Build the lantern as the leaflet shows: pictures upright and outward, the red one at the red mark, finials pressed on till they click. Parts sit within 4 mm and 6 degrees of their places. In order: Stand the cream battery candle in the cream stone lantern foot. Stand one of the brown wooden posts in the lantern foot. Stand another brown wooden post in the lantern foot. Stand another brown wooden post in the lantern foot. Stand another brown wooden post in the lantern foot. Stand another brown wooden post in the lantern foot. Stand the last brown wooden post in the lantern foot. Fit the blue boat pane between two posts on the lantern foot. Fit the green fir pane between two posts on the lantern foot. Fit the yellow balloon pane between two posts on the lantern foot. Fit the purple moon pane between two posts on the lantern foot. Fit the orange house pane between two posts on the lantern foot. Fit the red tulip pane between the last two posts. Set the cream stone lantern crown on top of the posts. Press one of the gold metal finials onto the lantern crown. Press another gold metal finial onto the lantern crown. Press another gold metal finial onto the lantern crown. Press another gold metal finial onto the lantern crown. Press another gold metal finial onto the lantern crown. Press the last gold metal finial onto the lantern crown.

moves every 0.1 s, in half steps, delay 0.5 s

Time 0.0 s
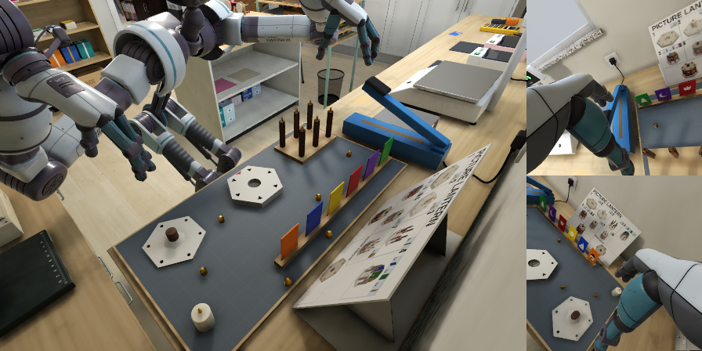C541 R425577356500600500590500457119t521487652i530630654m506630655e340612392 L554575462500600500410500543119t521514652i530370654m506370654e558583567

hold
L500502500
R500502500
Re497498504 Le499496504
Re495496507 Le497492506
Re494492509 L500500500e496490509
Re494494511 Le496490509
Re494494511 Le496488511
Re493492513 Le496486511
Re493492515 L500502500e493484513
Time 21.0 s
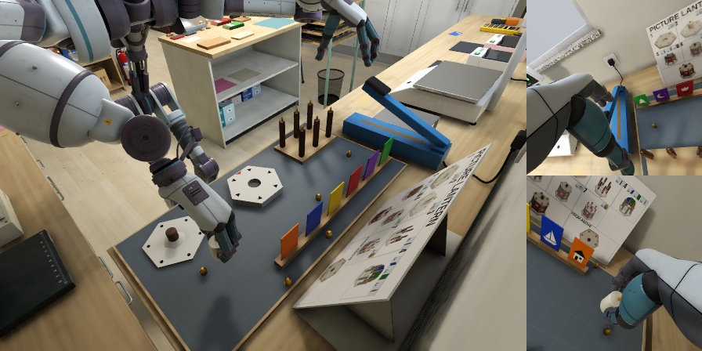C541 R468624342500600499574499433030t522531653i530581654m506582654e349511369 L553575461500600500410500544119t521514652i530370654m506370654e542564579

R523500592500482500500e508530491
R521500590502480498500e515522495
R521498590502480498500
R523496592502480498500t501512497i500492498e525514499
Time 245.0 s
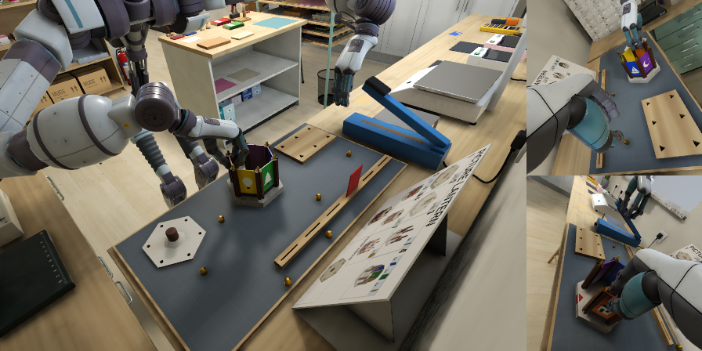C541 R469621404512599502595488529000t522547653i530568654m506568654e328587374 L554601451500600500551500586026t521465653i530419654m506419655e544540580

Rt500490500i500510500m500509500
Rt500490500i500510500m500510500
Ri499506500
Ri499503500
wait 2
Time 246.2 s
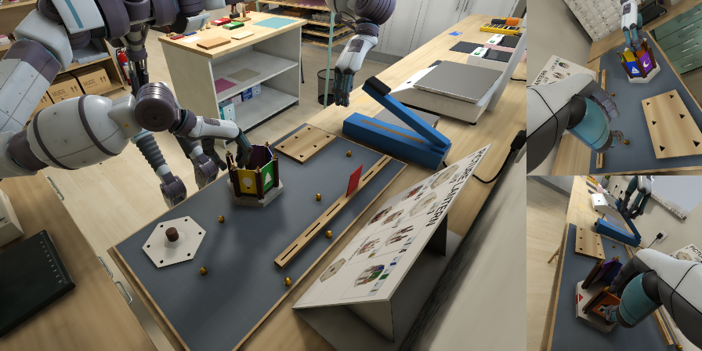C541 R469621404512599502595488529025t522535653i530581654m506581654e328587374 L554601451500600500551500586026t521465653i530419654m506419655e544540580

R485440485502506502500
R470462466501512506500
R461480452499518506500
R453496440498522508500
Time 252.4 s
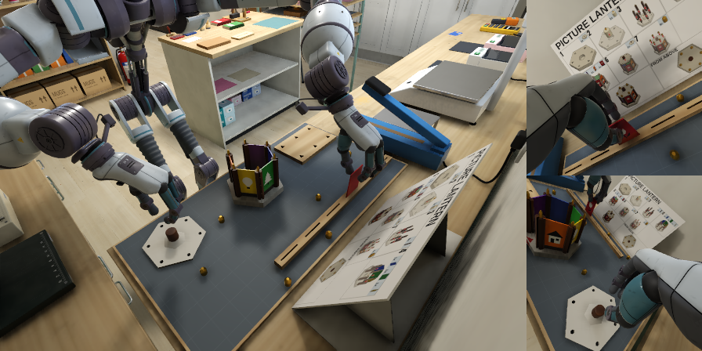C541 R432620361500600500597500474026t522535653i530581654m505581654e293566381 L553625392505600495430507571016t521461653i530424654m506426655e541540524

Lt500496500i500505500
Lt500501500
Lt500494498i500504498m500503498
Lt501486495i500508496m500506497
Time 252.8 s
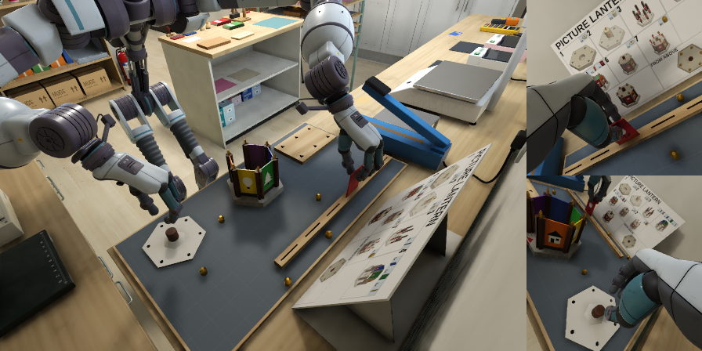C541 R432620361500600500597500474026t522535653i530581654m505581654e293566381 L553625392505600495430507571006t522457653i530429655m506432655e541540524

Lt502480493i499510495m501507496
hold
Li499510496m501507497
L500494500
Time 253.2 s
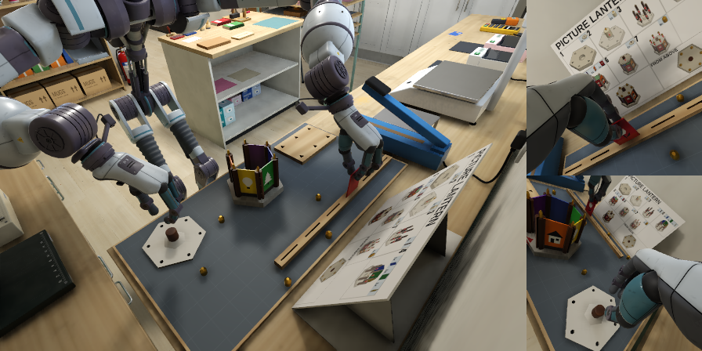C541 R432620361500600500597500474026t522535653i530581654m505581654e293566381 L553625392505600495430507571001t522456653i530435654m506435655e541539524

L500482500
L498464500m500508496
L494446501
L481438504e500464510
L464438509e500462510
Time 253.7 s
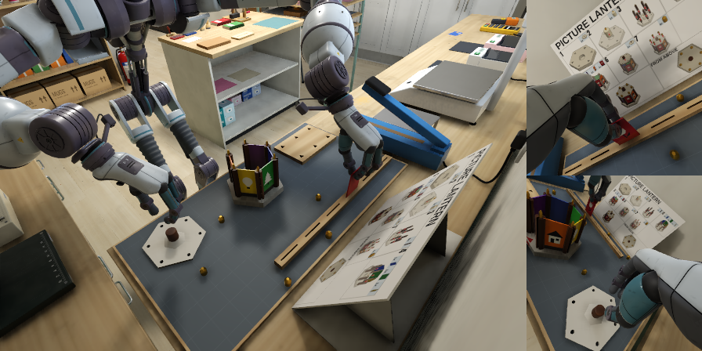C541 R432620361500600500597500474026t522535653i530581654m505581654e293566381 L553626392505600495430507571000t522453652i529435653m506435654e541539524

L448444514e500464512
L437452518e500472510
L433452518e498466510
L431460519
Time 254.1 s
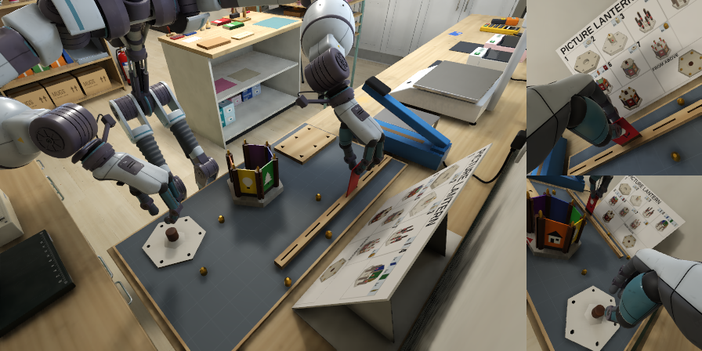C541 R432621361500600500597500474026t522535653i530581654m505581654e293566381 L553619392505600495430507571000t522453652i529435654m506436654e541537526

L431452517500498500500
L431458519
L431456519e496472499
L431454519e494466501
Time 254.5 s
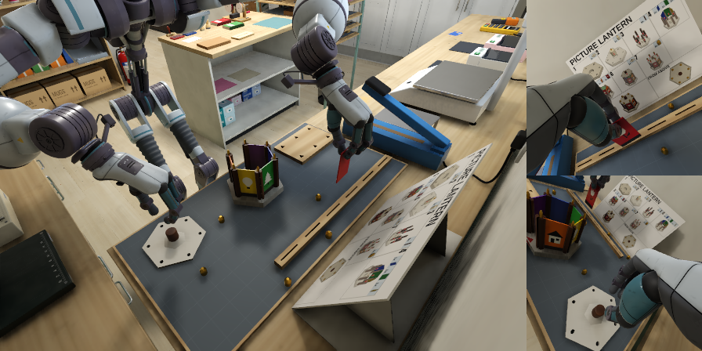C541 R432620361500600500597500474026t522535653i530581654m505581654e293566381 L543608394505600494430508571000t522453652i529435654m506436654e541530528

L429458521e493466497
L429460521
L429464521500498500500
L428480525
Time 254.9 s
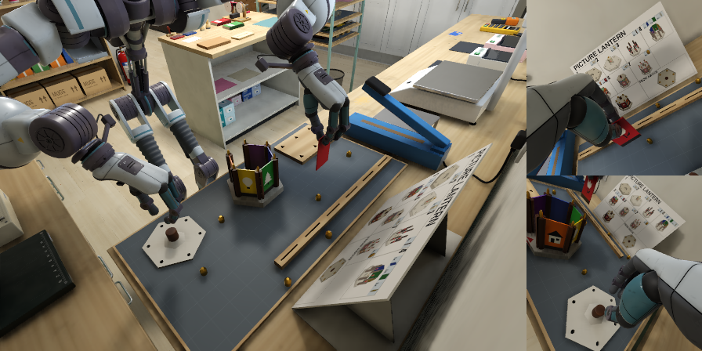C541 R432621361500600500597500474026t522535653i530581654m505581654e293566381 L528598399506600494429508570000t522453652i529435654m506436654e541524530

L424488524e491482484
L422498523e490482480
L420502523500500498500e489486473
L420498521e488486469
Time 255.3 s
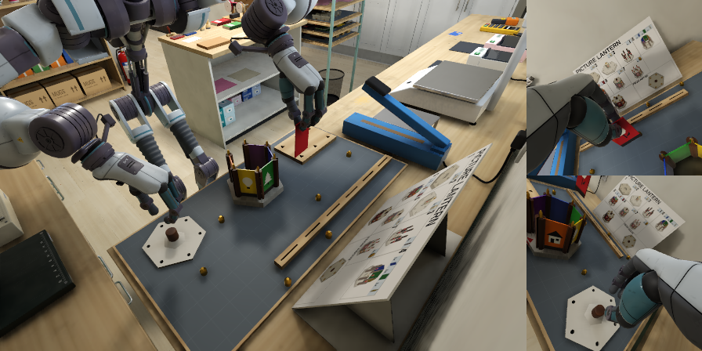C541 R432620361500600500597500474026t522535653i530581654m505581654e293566381 L514590403506600494429508570000t522453652i529435654m506436654e540518529

L420498523e485486464
L418500523500498500500e485486462
L420504523
L427506520
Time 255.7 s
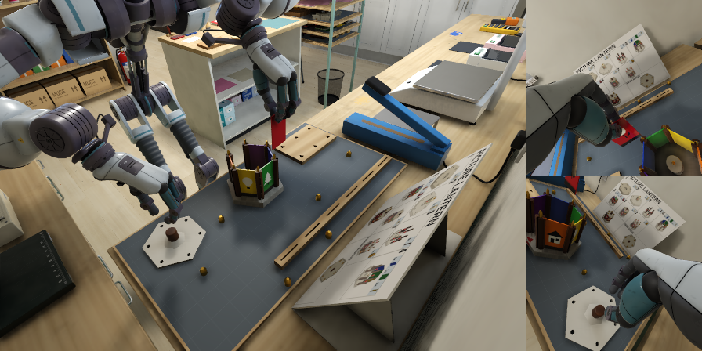C541 R432621361500600500597500474026t522535653i530581654m505581654e293567381 L499588408506600494428509569000t522453652i529435654m506436654e538515526

L444510516
L464514509
R500500500 L483512503500500500500
hold
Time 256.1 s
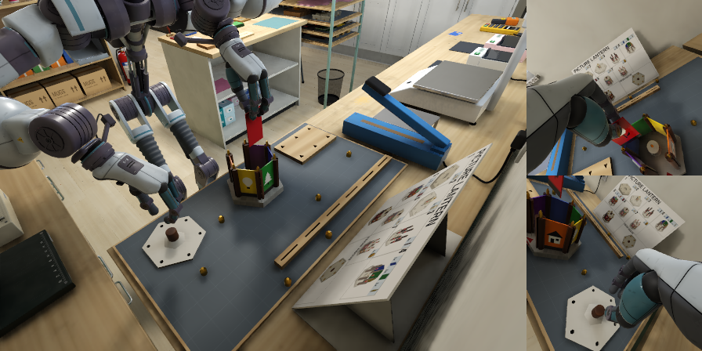C541 R432621361500600500597500474026t522535653i530581654m505581654e293567381 L483588413507599493428510568000t522453652i529435654m506436654e535513519

hold
hold
hold
L500500500502502500500
